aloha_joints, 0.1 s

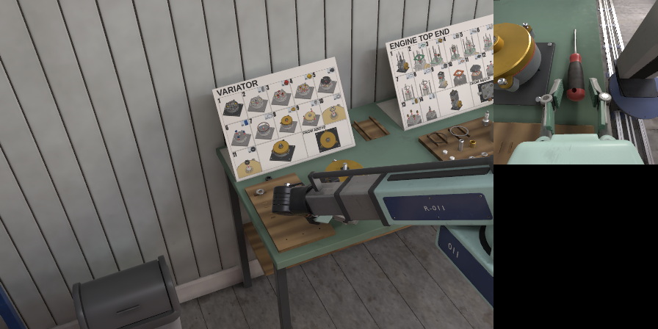R joints 56 63 81 81 -45 -97 -50, 173 -471 21, -82 -4 -57, -5 100 0, 46. Torso joints 673. Base. Camera 714 546 1120, -20 -76 -62, -94 33 -11
[0.981, 1.104, 0.081, 0.081, -0.788, -1.692, -0.881, 0.48, 0.673, 0.000, 0.000, 0.000]

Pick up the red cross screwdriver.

[1.003, 1.086, 0.081, 0.081, -0.797, -1.667, -0.880, 0.48, 0.673, 0.000, 0.000, 0.000]
